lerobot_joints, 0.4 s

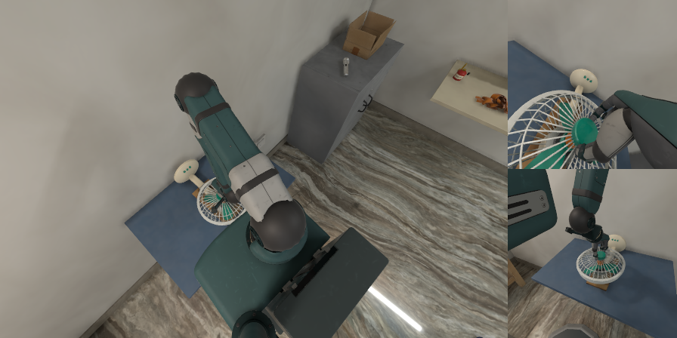R joints 8 68 137 -62 0, 384 -29 194, 0 0 -100, 99 -14 0, 30, tips 13 14 124, 16 75 125, 6 45 63. Torso joints 961. Base. Camera -10 129 1097, 38 -34 -86, -66 -75 0
{"j1.pos": 7.9, "j2.pos": 67.6, "j3.pos": 137.4, "j4.pos": -61.9, "j5.pos": 0.0, "grip.pos": 32, "thumb_x.pos": 13.5, "thumb_y.pos": 14.3, "thumb_z.pos": 124.2, "index_x.pos": 15.9, "index_y.pos": 74.8, "index_z.pos": 125.3, "middle_x.pos": 6.4, "middle_y.pos": 44.8, "middle_z.pos": 62.8, "t1.pos": 961.5, "forward.pos": 0.0, "left.pos": 0.0, "turn_left.pos": 0.0}

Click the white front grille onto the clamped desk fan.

{"j1.pos": 7.9, "j2.pos": 69.7, "j3.pos": 135.7, "j4.pos": -62.3, "j5.pos": 0.3, "grip.pos": 16, "thumb_x.pos": 15.1, "thumb_y.pos": 34.5, "thumb_z.pos": 121.2, "index_x.pos": 17.1, "index_y.pos": 55.3, "index_z.pos": 120.9, "middle_x.pos": 6.4, "middle_y.pos": 44.4, "middle_z.pos": 63.0, "t1.pos": 961.5, "forward.pos": -0.1, "left.pos": 0.0, "turn_left.pos": 0.0}
